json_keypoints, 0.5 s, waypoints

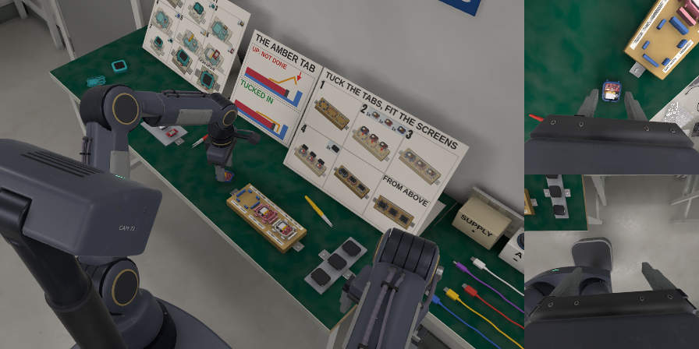R 301 -254 284, 0 0 -100, 0 -100 0, 110. L 527 339 35, 0 0 -100, -91 -41 0, 48. Camera -81 -337 1085, 48 43 -76, 66 -75 0
{"right": {"points": [301.7, -254.2, 403.9, 301.5, -189.3, 283.8, 301.5, -319.3, 283.9]}, "left": {"points": [527.4, 338.6, 155.0, 496.4, 324.6, 35.0, 558.5, 352.5, 35.0]}}

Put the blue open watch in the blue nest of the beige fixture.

{"right": {"points": [301.6, -254.1, 403.9, 301.5, -189.2, 283.8, 301.5, -319.2, 283.9]}, "left": {"points": [527.9, 338.4, 138.8, 496.3, 325.6, 18.8, 559.2, 351.6, 18.8]}}
